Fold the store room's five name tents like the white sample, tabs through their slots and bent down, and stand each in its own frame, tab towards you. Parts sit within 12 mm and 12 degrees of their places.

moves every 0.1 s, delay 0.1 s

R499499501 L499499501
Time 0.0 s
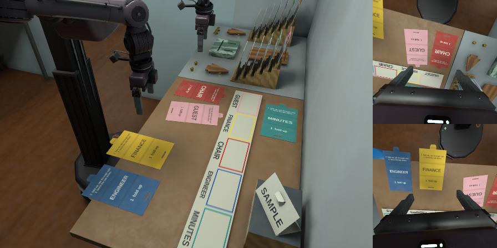C542 R468646437500600500519500598110e402554412 L519633519500600500519500598110e492555587

B504496495
B513488482
B524478468
B530471460
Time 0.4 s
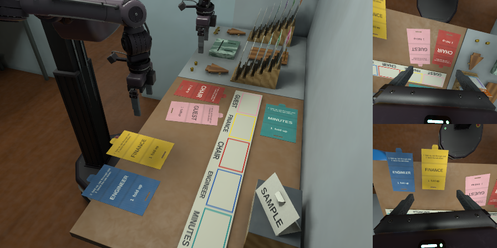C542 R467645432500600499523501597110e402554409 L521633512500600500523500597110e495555582

B529471460
B523477469
B512489484
hold
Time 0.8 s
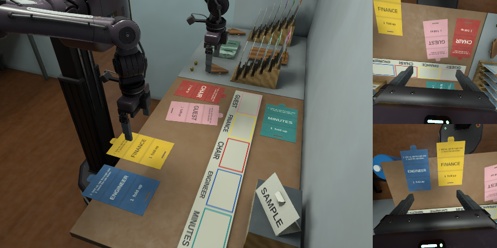C542 R465648407499600501533499594110e396555395 L527634481499600502533499594110e508555556

hold
hold
L501502497
hold
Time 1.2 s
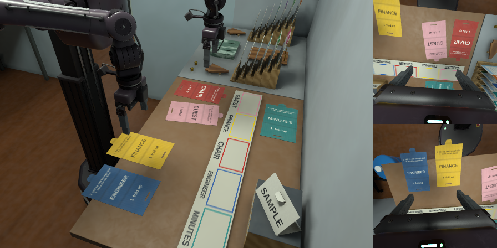C542 R464645412500600499533501595110e395554395 L526632487500600500533500595110e509555556

hold
hold
hold
hold
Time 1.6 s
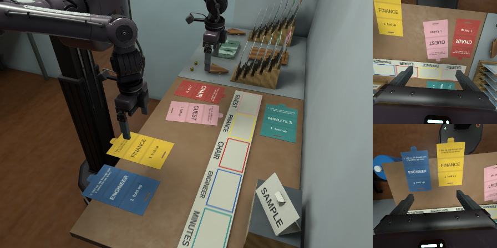C542 R464646410500600500533500594110e395554394 L526633484500600501533499594110e509555555

hold
L499501499
L498504498499502501500
L497507499498505502500
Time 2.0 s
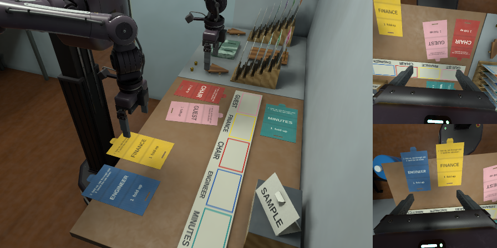C542 R464646410500600500533500594110e395554394 L526634484500600500533500594110e509555555

L496510499496508503500
L494513498495511504500
L492517497493513505500
L490521495491515506500
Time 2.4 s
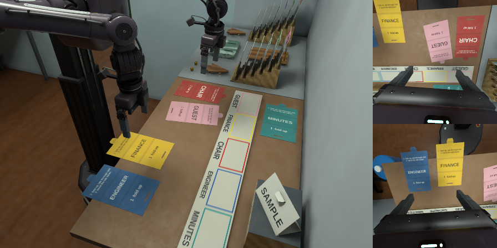C542 R464646410500600500533500594110e395554394 L524639482494600495546508588110e510558557

L489522494489517506500
L487524493488519506500
L484525493485521505500
L482526493483522505500
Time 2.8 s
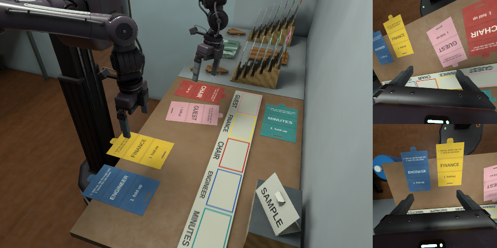C542 R464646410500600500533500594110e395554394 L519650479481596481567527570110e513566562

L480525494480523504500
R499499501 L478524494478522503500e502533522
L476523495476522501500e501535523
L476521496473521499500e497534527
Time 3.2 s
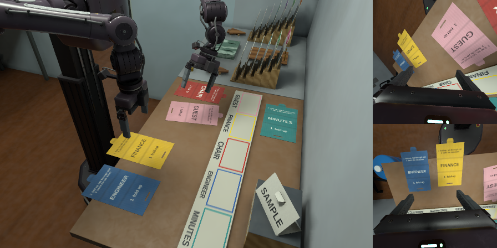C542 R464646410500600500533500594110e395555394 L509662475464584459584548525110e515583574

L476517497471519497500e495532528
L476514499470517494500e492533528
L477511501470515492500e489531528
L479509504469512489500e486528530
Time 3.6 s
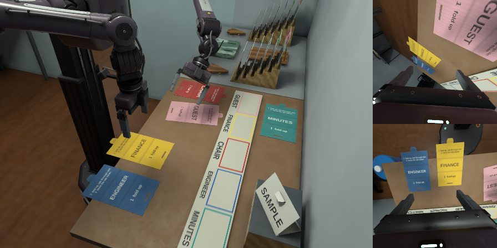C542 R464646410500600500533500594110e395555394 L500669474456566439588545485110e513593584

L481506506468509486500e483527532
L484502509469506484500e481524532
L486500513471504482500e479521531
L489498516473501479500e477517531
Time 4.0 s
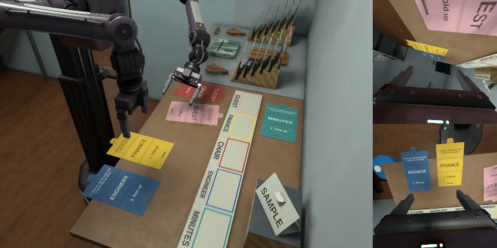C542 R464646410500600500533500594110e395555394 L492671476459542419591511460110e505605598

L492496518475497477500e475514531
L494495521477495476500e474511530
L496494524480493475500
L499494526483491474500
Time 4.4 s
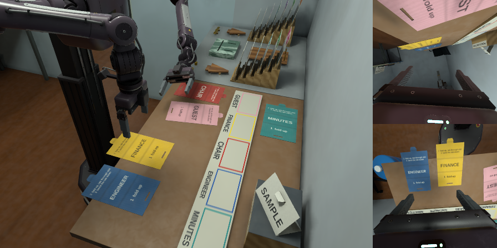C542 R464646410500600500533500594110e395554394 L489669486477520405587459471110e492611616

L500493528486489473500
L501492529489489473500e476499522
L501492530492489474500e476497521
L502492530495488474500e479494519
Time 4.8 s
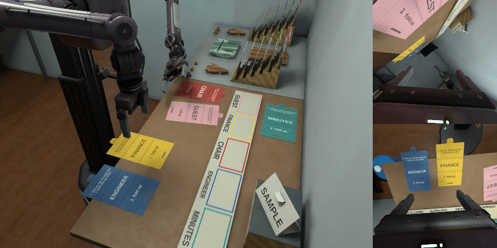C542 R464646410500600500533500594110e396554394 L490666499499508400565424494110e481609626

L502492529497488475500
L503492528499489477500
L503492527500489479500
L502492525501490481500
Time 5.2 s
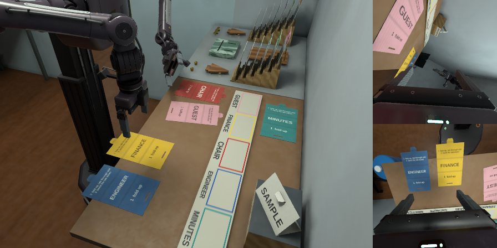C542 R464646410500600500533500594110e396554394 L491663510516503401538407503110e476606632

L501492523502491482500
L501492520503492484500
L501494518503493487500e490493507
L501495515502495490500
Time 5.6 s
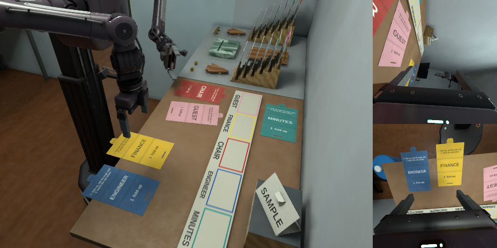C542 R464646410500600500533500594110e396554394 L492659520530501405512401503110e472601636

L500496512502496492500
L500497508502497494500
L500498504501498497500
hold
